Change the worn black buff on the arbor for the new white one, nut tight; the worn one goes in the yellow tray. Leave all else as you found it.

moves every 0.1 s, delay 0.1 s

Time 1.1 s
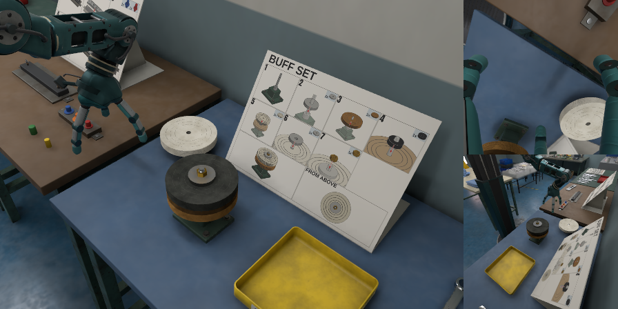C540 R433649444500600500566500575148t500416653i573542653m427542653e410567407

hold
R500497500e500497500
R500490500e500490500
R500483500e500483500
R500480500e500480500
R500484499e500483500
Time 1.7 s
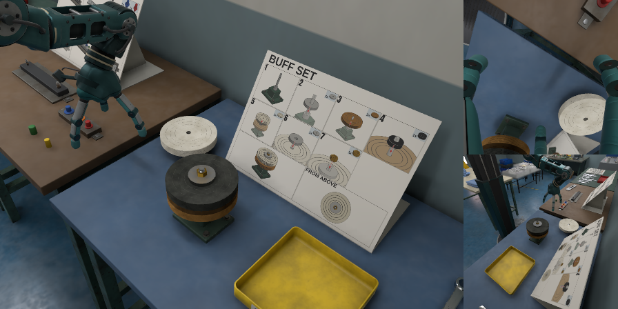C540 R433645445500600500566500575148t500416653i573542653m427542653e410563407

R500492500e500490500
R500498500e500498500
Re500501500
hold
hold
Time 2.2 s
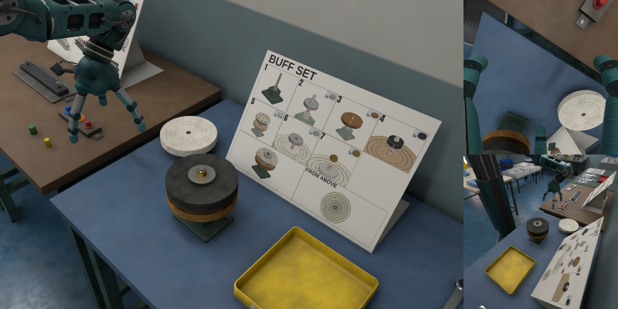C540 R433641444500600500566500575148t500416653i573542653m427542653e410559407

hold
hold
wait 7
R503499502501504498500t500505500i496498500m504498500
R506499505502510496500t500510500i491495500m509495500
R510497507502517494500t500512500i490494500m510494500
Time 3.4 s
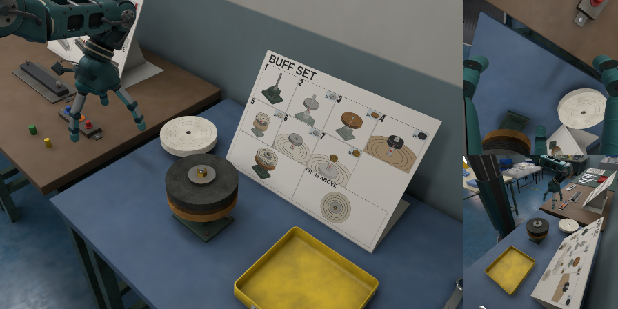C540 R433641445502600501569498573146t500419653i571541653m429541653e410559406

R512495508503523492500t500510500i491495500m509495500
R514492508504529492500t500507500i491495500m509495500
R513490506505532493500t500505500i491495500m509495500
R511487505505534494500t500505500i491495500m509495500
R507486502504535496500t500506500i491495500m509495500
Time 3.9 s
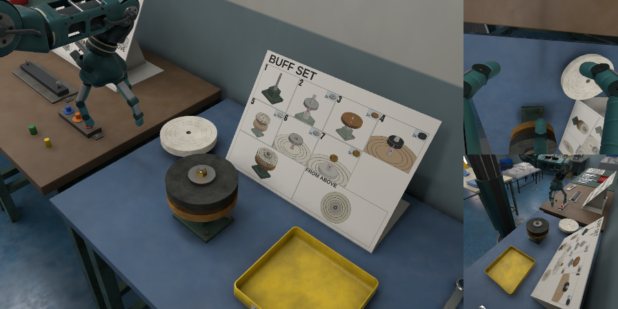C540 R440637449515599503593485533114t500433653i556532653m444532653e410565401

R502483500504535499500t500507500i497498500m503498500
R498482498504535502500t500508500i496498500m504498500
R493481496504535505500t500508500i496498500m504498500
R489480495503534507500t500500499i494497500m506497500
R486479494503530509500t500512499i479488497m521488497
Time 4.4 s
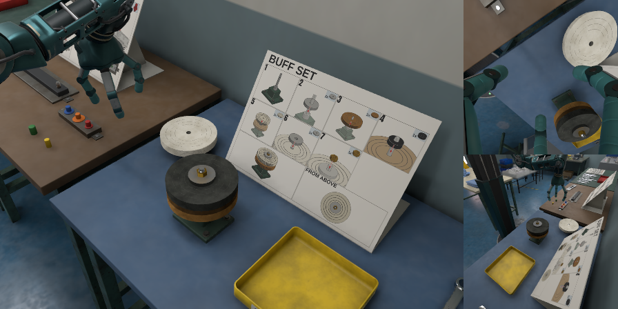C540 R439628448514599499595487471095t500443653i548528653m452528653e407574393

R485481494503526510500t500501500i499500500m501500500
R487485496502519508500t500499500i502501500m498501500
R490489497501513506500t500497500i510506501m490506501
hold
R498499499500502501500
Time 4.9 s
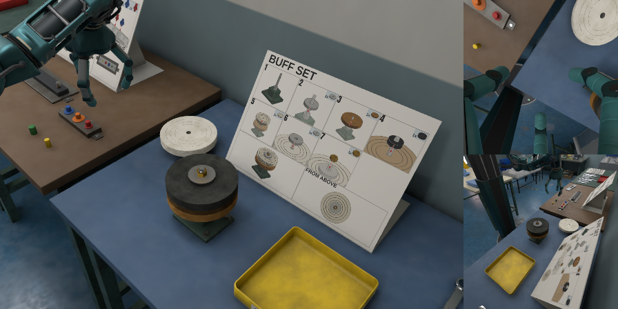C540 R432620446500600500579500439090t500445652i545526653m455526653e405579387

R500500500
hold
B500500499
B502500492
B504500479
B508500463
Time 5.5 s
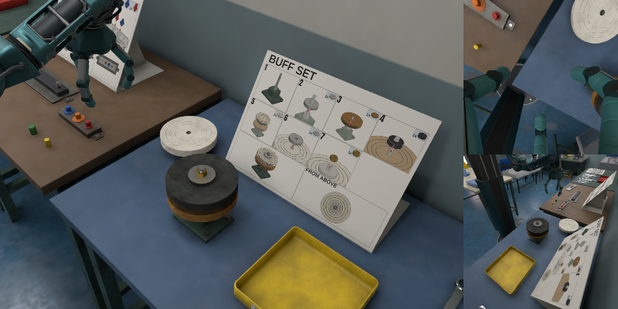C540 R434620445500600500578500438091t500446652i547527653m453527653e405579387

B510500449
R503501500 B513499437
B514499429
B516499425
R500499499 B516499425
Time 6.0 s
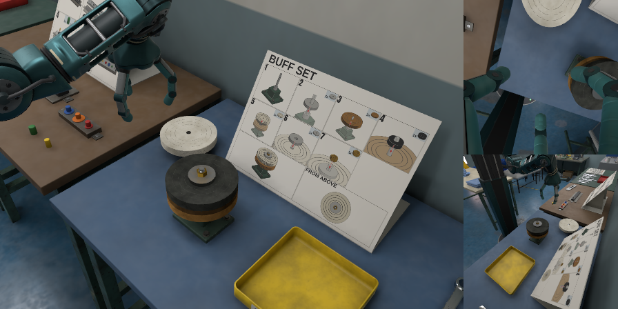C540 R460620432500600500564500423091t500446652i547527653m453527653e418579381

B515499426
B513499432
B512499442
B510499454
B507500469
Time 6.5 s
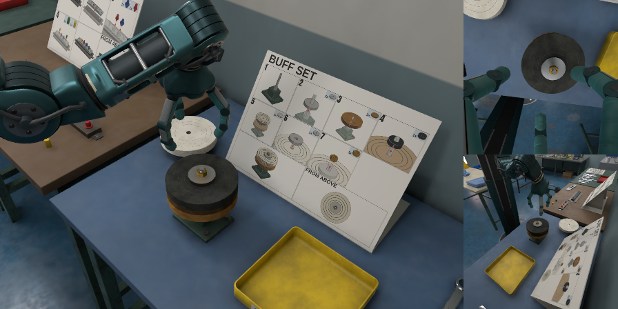C540 R486620409500600500544500410091t500446652i547527653m453527653e434579369

R499500501 B503500484
R498500502
hold
hold
hold
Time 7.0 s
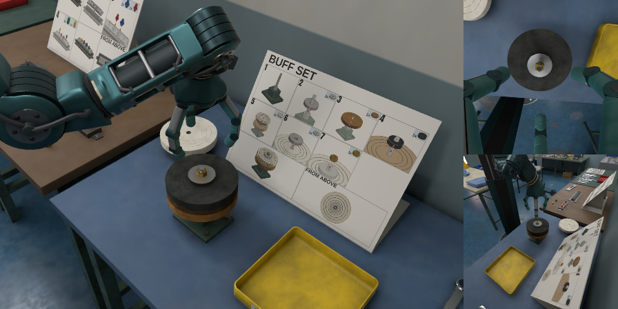C540 R490620405500600500540500408091t500446652i547527653m453527653e437579366

hold
R501503500500502500500t500501500i499500500m501500500
R500506500500506500500t500507500i494497500m506497500
R499510501500510500500t500512497i490494497m510494497
R499513501500514500500t500512495i490494495m510494495
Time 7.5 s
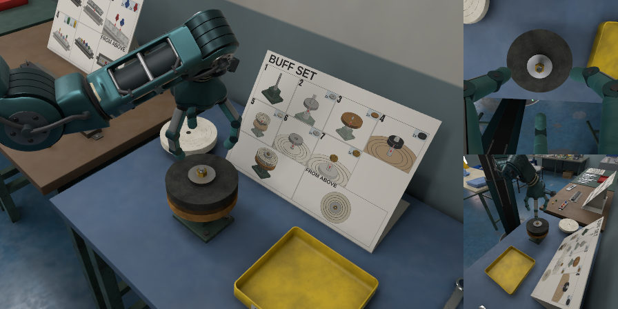C540 R490622405500600500535500406085t500449652i544525653m456525653e436580366

R500518501500517500500t500511491i490494490m510494490
R501522500500519500500t500511488i489494486m511494486
R501525500500520500500t500513489i490494489m510494489
R500524501500520500500i490494493m510495493
R500522502500519499500i497498498m503498498
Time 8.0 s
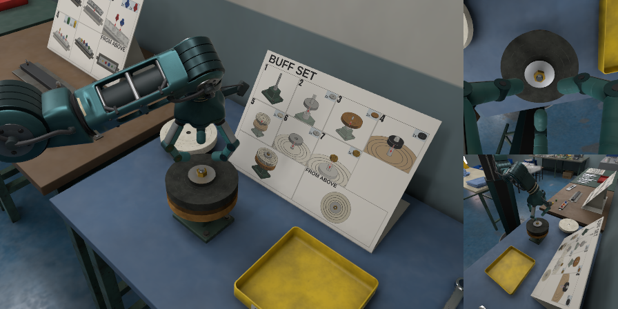C540 R490632405499600500503500400045t500469638i527516638m473515638e431584364

R499520501500517499500i496498499m504498499
R500517501500512499500t500502500
R500516500500508500500t500495503i496497498m504497498
R501513500t500502500i499499500m501499500
R500512500
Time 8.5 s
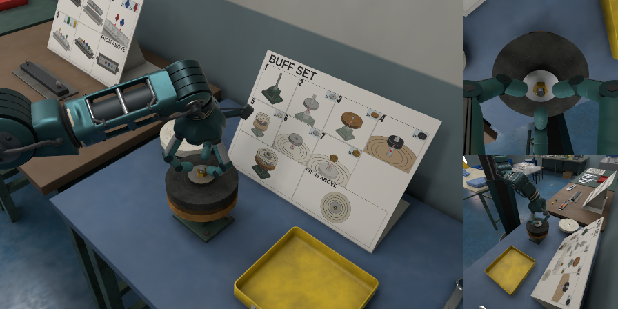C540 R490642405499600500480500402036t500471638i521512636m479512636e426586363

R500508500
R499506500
R499503500
hold
hold
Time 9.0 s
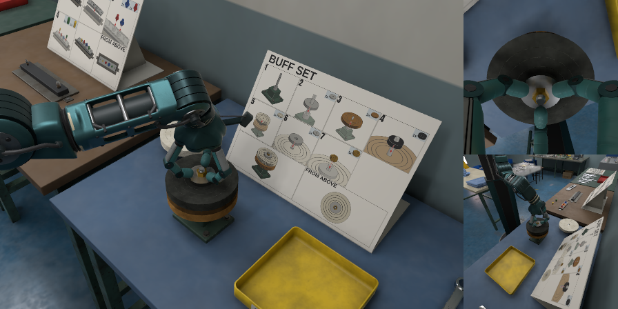C540 R490645406500600500480500402034t500474637i521512636m478512636e426586363

hold
R500501500t500504500i496498500m504498500
hold
R501501500500499499500t500504500i496498500m504498500
Rt500504500i496498500m504498500
R500500500500498500500i496498500m504498500
R500500501500497500500t500504500i496498500m504498500
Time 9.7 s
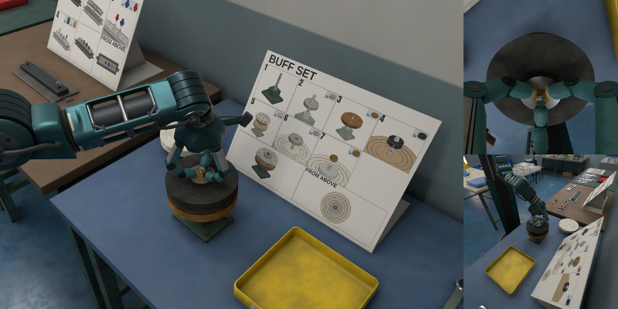C540 R490645406500600500481500402024t500479637i517510636m483510636e426587363

R500500501501492500500t500504500i496498500m504498500
R500500500501484500500t500504500i496498500m502499500
R501501500500467500500t500504500i500500499m500500499
R501501500499451500500t500503498i495497497m505497497
R500501500499442500500t500510492i485492488m515491488
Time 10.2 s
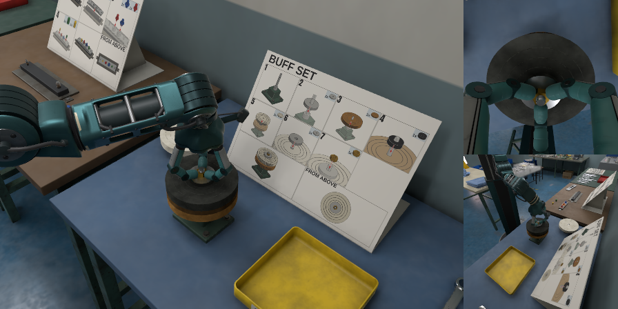C540 R490645406501600500507500400017t500484637i514508637m485509637e430584364

R500501499500440500500t500516487i477487480m524486479
R500500499500440500500t500519484i474485475m527484474
R501500499500440499500t500519485
R501500499499440498500
R501500499499440496500
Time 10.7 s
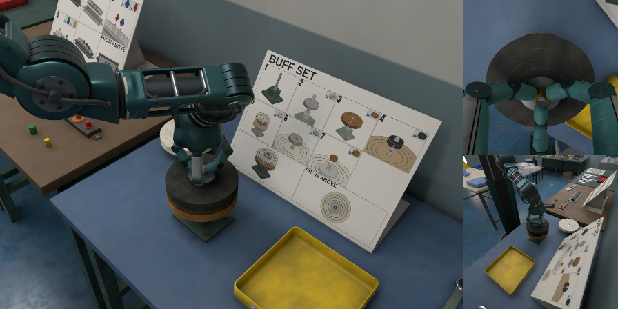C540 R490646406502600501590499455016t500485636i514508636m485509636e447569373

R501500499499440496500t500518485i474486475
R501500500499440496500
R501500500498440498500
R502500500497441499500
R502500501496440500500
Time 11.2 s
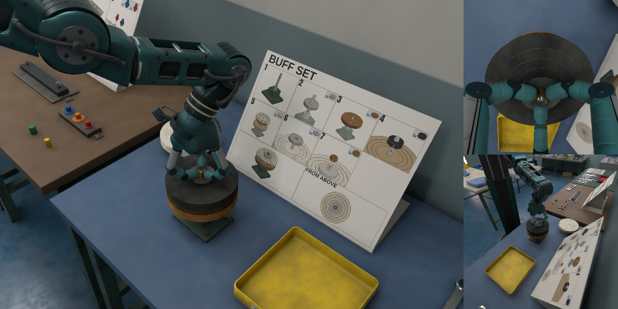C540 R490645406505600504582494556016t500485636i514508637m485509637e450559383

R502500501496440500500
R502500501497440500500
R502501502498441500500
R501501502498441500500
R501501502499440499500
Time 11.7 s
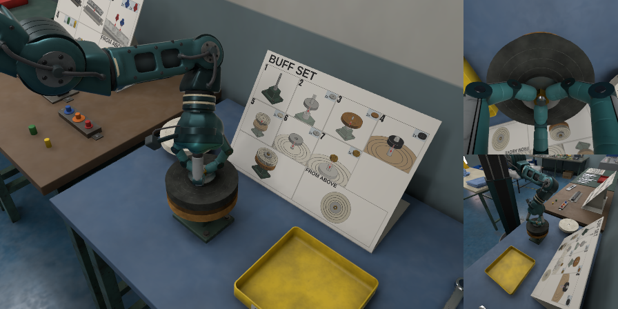C540 R490645405500600501492499600016t500485636i514508637m485509637e437572384

R501501502500440499500
R501501502500439499500
R500501502500440499500i474486475
R500501502500440499500i474486475
R500501502500442499500i474487475
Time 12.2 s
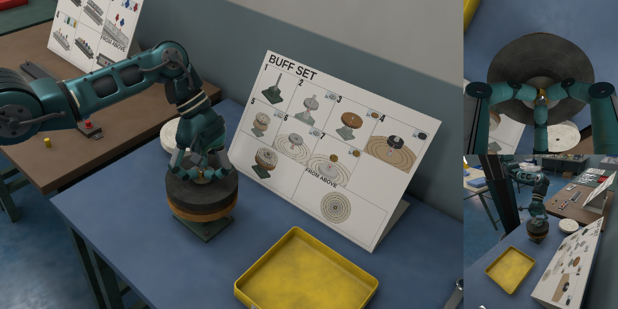C540 R490645405499600500414499551016t500485636i514508637m485509637e422586373

R499501501501446499500i474487475
R500500501501463499500i474487475
R500500501501484499500i474487475
R500500501501496499500t500517486i474487476m527485475
Rt500514489i478489481m523488480
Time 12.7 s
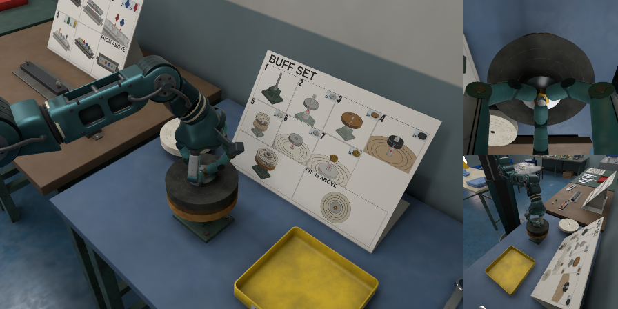C540 R490645406500600499405500469016t500485636i514508637m485509637e418589366

Rt500515488i476489479m525487478
Rt500512491i480491485m520489484
Rt500505496i491496494m510495494
R499501501500501500500t500499500i499500500m501500500
R499501501500502500500i501500500m499500500
R499501501500503500500t500498500i501501500m498501500
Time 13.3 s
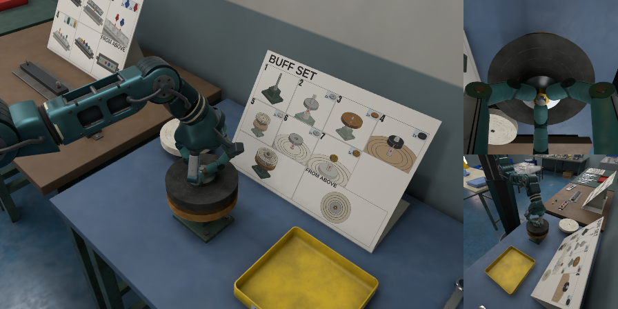C540 R490645406500600500405500469017t500484636i515508637m485508637e417590366

R500501500500507500500t500498500i502501500m497502500
R500501500500513500500t500495500i504502500m496502500
R500500500500528500500t500494500i505503499m496502500
R499500500500545500500t500496500
R500500501499555500500
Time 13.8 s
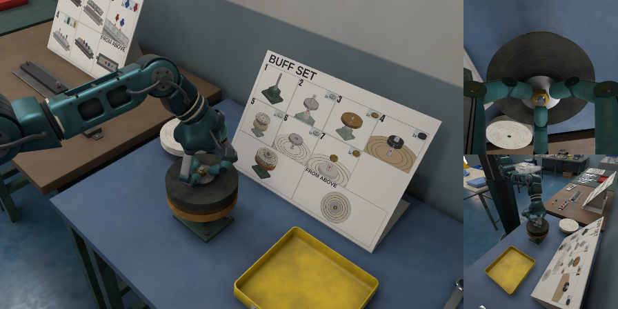C540 R490645406500600501400500498028t500478636i519511636m481511637e418589367

R501500501499559500500i501500500
R501500501500560500500
R501500500500560500500i499500500
R501500500500559500500
R500500500500559500500
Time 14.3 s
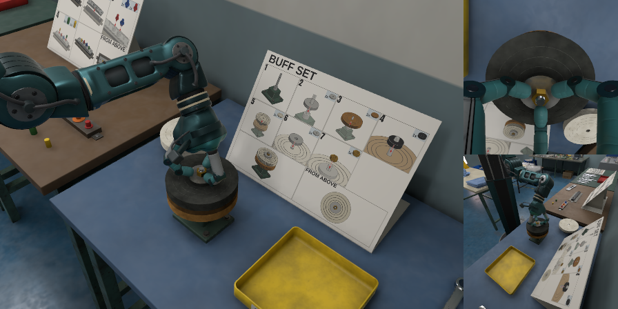C540 R490646406501600501448500586029t500477636i520512636m480511637e428581379

R500499500501560500500
R500499500501560500500
R501499499502560499500
R500499499504560499500
R500499498504560499500
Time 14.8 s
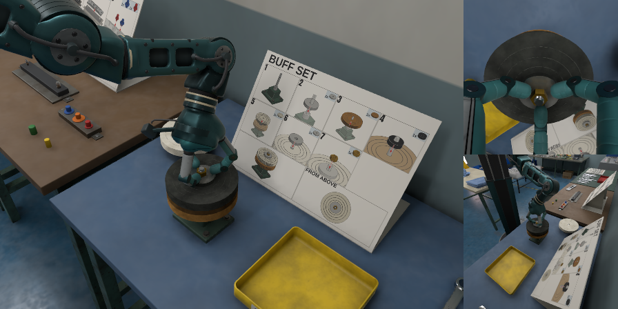C540 R490645406503600501540497592029t500477636i520512636m480512637e445563387

R500499498504560500500
R500500499503559502500
R500501500502559504500
R501500500501559504500
R501501500501560503500
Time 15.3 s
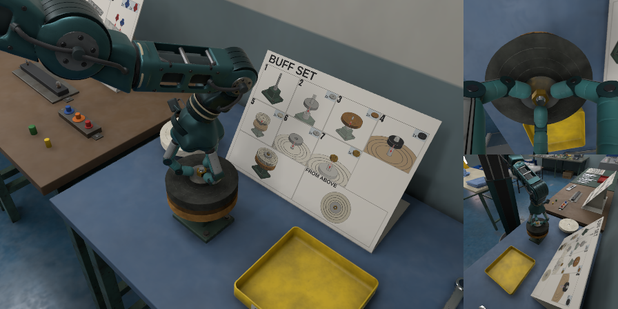C540 R490645406503600501600497499029t500477636i520512636m480512637e451560380

R500501499501559502500
R500501499501560501500
R499501499501560501500
R499501499501560500500
R500500500501559500500
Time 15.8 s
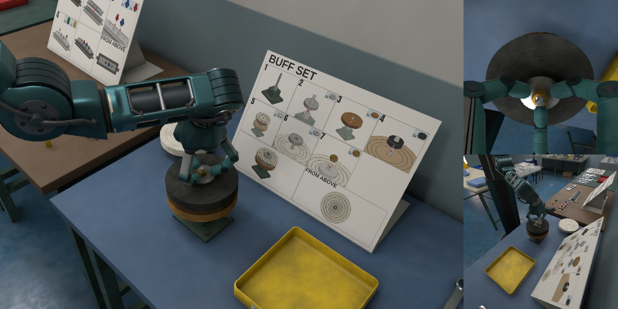C540 R490645406500600500548500412029t500477636i520512636m480512637e439577368

R500500500500559500500
R500500501501543500500
R499500501501520499500
hold
hold
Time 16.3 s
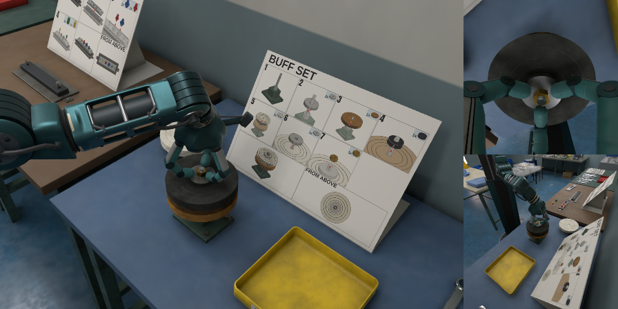C540 R490645406500600501479501402029t500477636i520512636m480512637e426586363

hold
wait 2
R500501499
R500501499
hold
hold
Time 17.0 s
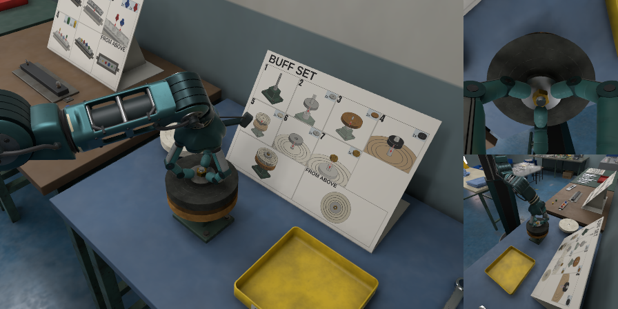C540 R490645406500600501480501402029t500477636i520512636m480512637e425587363

Rt500504500i497498500m504498500
R500500500499499500500t500505500i496498500m505497500
R500500500499498500500
R500500500500497500500t500504500i496498500m505497500
R500500500500492500500t500503500i496498500m505497500
R500500500500484500500t500499500i496498500m500500499
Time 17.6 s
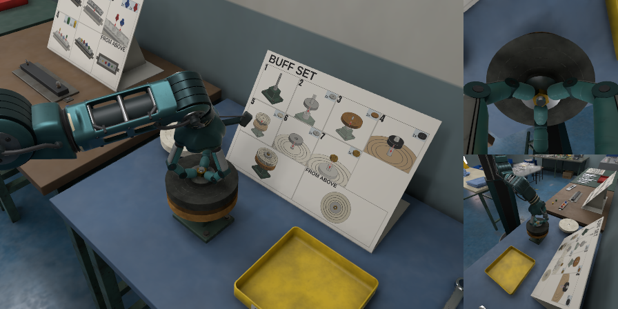C540 R490645406500600500483500401019t500483637i516509636m485509637e426586363

R500500499500467500500t500502498i495497497m505497496
R501501499500451500500t500510492i486492488m515491487
R501500500500442500500t500518486i478488479m523487479
R501499500500440500500t500519486i477487478m523486478
R500498500500440499500m522487479
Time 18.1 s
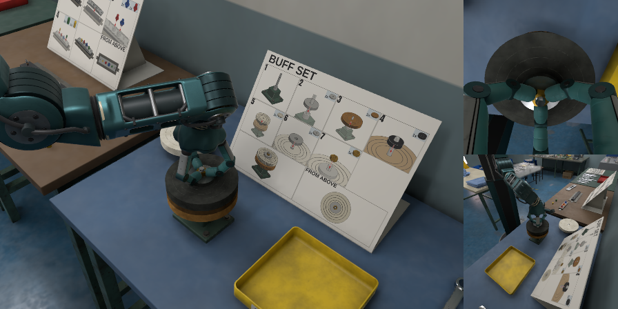C540 R490646405501600500554500416013t500484634i513507634m488507634e436580366

R500497500500440499500t500517488i479487480m522487480
R500497500499440498500
R500497500499440497500
R499497500499441496500
R499498500499441496500
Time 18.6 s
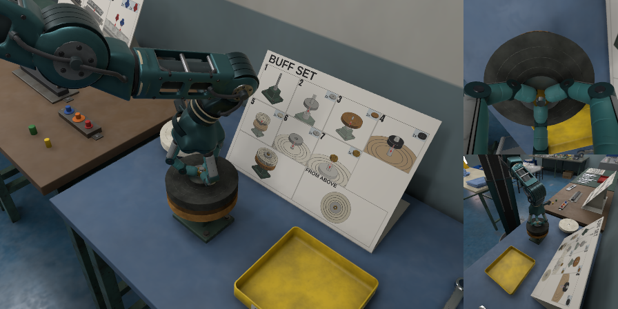C540 R490646405504600502600496507013t500485634i513507635m488507635e451562378

R499498500498441498500
R499498500497440500500
R499498500496440501500
R499498500496440501500
R499498500497440501500i478487478m522487479
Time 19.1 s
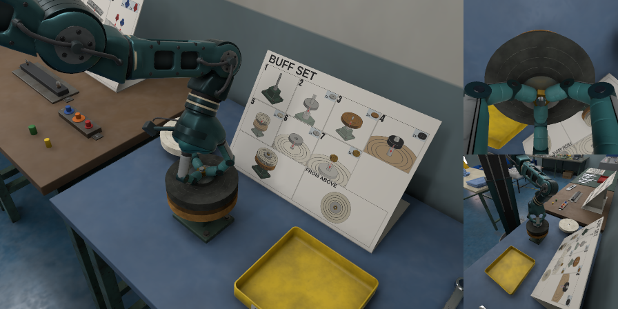C540 R490646406502600502543497590013t500485634i513508635m488507635e447561386

R499498500498441500500
R499498500499441500500
R499498500500440499500
R499498500500440499500
R499498500500440499500
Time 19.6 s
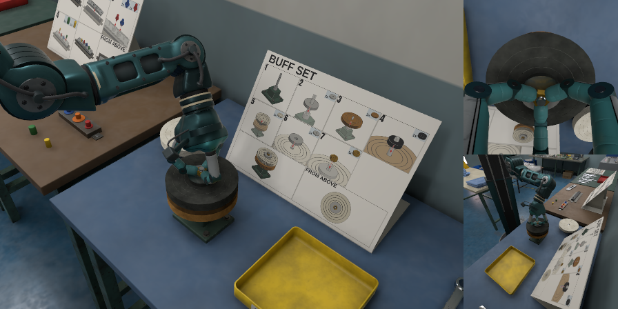C540 R490646406499600500442500582013t500485634i513507635m488507635e430578381

R499498499501440499500
R499498499502441499500
R499498499501442499500
R500498499501445499500
R500498499502462499500
